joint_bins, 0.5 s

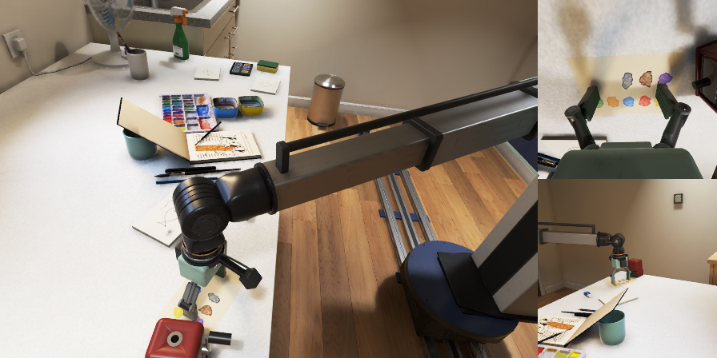R joints -28 84 269 277 0 -84 49, 935 468 5, 0 0 -100, 35 94 0, 86. Torso joints 593. Camera 844 788 564, -1 -77 -63, -99 -7 9

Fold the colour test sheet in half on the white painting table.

128 128 128 128 128 128 128 207 128
